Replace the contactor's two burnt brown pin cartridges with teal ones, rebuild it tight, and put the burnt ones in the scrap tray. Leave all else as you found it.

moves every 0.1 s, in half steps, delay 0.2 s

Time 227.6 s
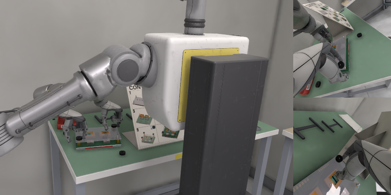C517 R464628555500600500579500561029t514522634i515586636m506547580r489544571e512541569 L430629519500600501421500439028t514478634i516414636m507453580r489457571e404579419

R475500507i502492500 L476500494i500509499
R478500518 L473498505
R487498532 L479498519i499499500
R497500535 L485498527i499496500
R508498535i501503500 L484496515i499495501
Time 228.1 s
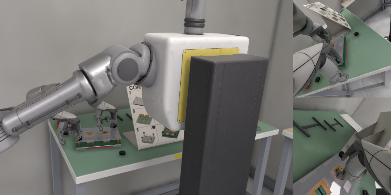C517 R458628553501600500580499560024t514522634i516577635m507546580r489544571e509543564 L425629515500600500420500439023t514478634i517424635m507453580r489457571e403576415

R518500530i500505501 L479494499i499493501
R526498522i500508501 L485496510i499494501
R531498507i499510501e513490518 L501496537i500499500
R531498493i498509501e512490514 L529496548
R529498483i497508501e504496507 L549498538i500501500
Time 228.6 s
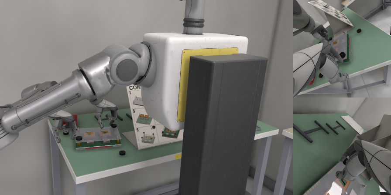C517 R459628561500600500579500561022t514522634i518574635m507547580r489544571e511542568 L419628518500600500421500439025t514478634i516420635m507453580r489457571e402576419

R529496489 L560498509i500501500
R530494503 L560496485
R522494512i500497499 L540496480
Ri500496499 L519498491
hold
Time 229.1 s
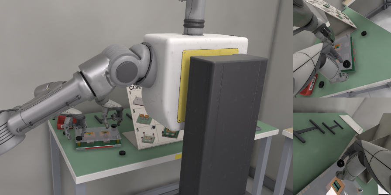C517 R465628560500600500579500561028t514522634i516584636m506547580r489544571e515539572 L429628525500600500421500439025t514478634i516420635m507453580r489457571e402581425

Ri500498500
L501498499
R495500490 L495500490
R485500484 L487502482
R488500475 L486500474e503492479
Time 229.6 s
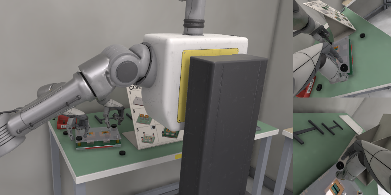C517 R467628561500600500579500561026t514522634i516581635m506547580r489544571e515539573 L432628524500600500421500439025t514478634i516420635m507453580r489457571e403581424

R495498470 L495498470
R499500469i500496500 L497500468
R493498469i501493500 L490498469i501508499
R485498475i501491499 L481498477i501509499
R480498484i502489499 L476500488i501510499
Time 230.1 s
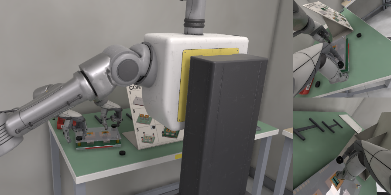C517 R464628556500600500580499561029t514522634i515586636m506547580r489544571e512540569 L430629518500600501420500439028t514478634i515414636m507453580r489457571e404579418

R476500497i502488499 L472500504i500509499
R476500508 L475498515
R480498504i501496500 L481498526i499502500
R487496488i500502500 L494498530i499497500
R514494483i499504500 L504496531i499494501
